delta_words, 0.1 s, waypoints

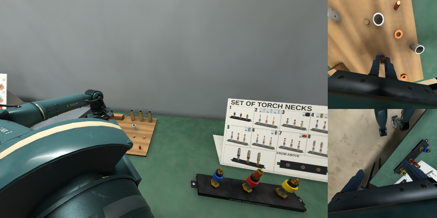R 326 147 -57, 0 100 0, -64 0 77, 110. L -329 440 483, 0 100 0, -69 0 -72, 15. Base. Head 50 32. Camera 488, 0 53 85, 100 0 0

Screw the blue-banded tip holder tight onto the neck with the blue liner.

R right 0 L up 13 close 8 B501500500 E495500
